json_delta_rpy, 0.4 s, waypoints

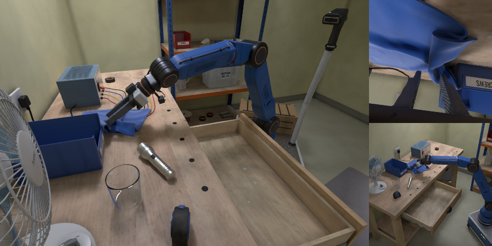R 992 -739 943, 44 -69 -57, 84 54 0, 43. Camera 1539 -273 1324, -81 -25 -53, -28 96 -1

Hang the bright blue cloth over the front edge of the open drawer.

{"arm": {"position": {"x": -18.8, "y": 36.4, "z": 42.0}, "rotation": {"roll": -1.9, "pitch": 3.0, "yaw": 1.9}, "grip": 0.44}}
